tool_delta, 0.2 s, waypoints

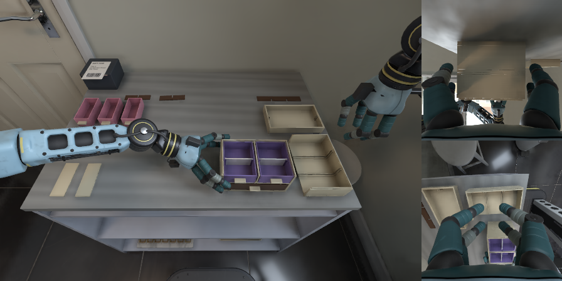R 336 360 308, -1 100 0, -4 -1 -100, 24, tips 19 -20 131, 19 20 131, -19 20 131, -19 -20 131. L 34 466 280, 88 47 -4, 4 0 100, 112, tips 19 70 129, 19 -71 128, -19 -75 126, -19 73 127. Base. Head 0 53. Camera 527, 0 80 60, 100 0 0

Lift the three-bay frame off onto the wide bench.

R499500501500500501499t500499500i500501499m500500500r500500500 L500500499500500500500t500505497i500497498m500501500r500501499 B501499500 E499500
